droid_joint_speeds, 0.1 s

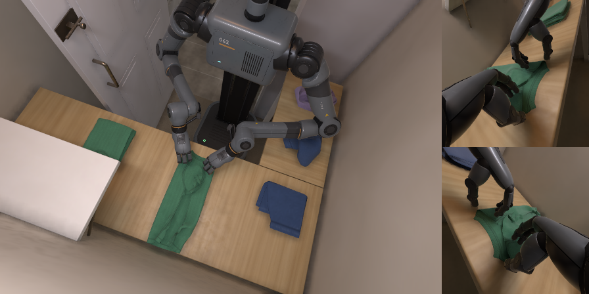R joints -7 31 -38 126 9 -58 17, 444 -86 837, 9 6 -99, 85 51 11, 45, tips 17 16 124, 26 78 125, 6 78 125, -15 78 121. L joints 14 48 -59 125 8 -52 41, 438 45 836, 8 -6 -99, -80 59 -10, 44, tips 16 -17 124, 26 -77 125, 6 -77 125, -15 -78 121. Torso joints 686. Base. Camera 725 107 1887, -34 -5 -94, -38 92 8

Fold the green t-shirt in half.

[-0.02, -0.02, -0.02, -0.09, -0.03, 0.10, -0.01, 0.53, 0.000, 0.000, 0.000, 0.000, 0.000, 0.000, 0.000, 0.000, 0.000, 0.000, 0.000, 0.000, -0.01, -0.05, -0.02, -0.09, -0.04, 0.06, 0.00, 0.54, 0.000, 0.000, 0.000, 0.000, 0.000, 0.000, 0.000, 0.000, 0.000, 0.000, 0.000, 0.000, 0.000, 0.000, 0.000, 0.00]
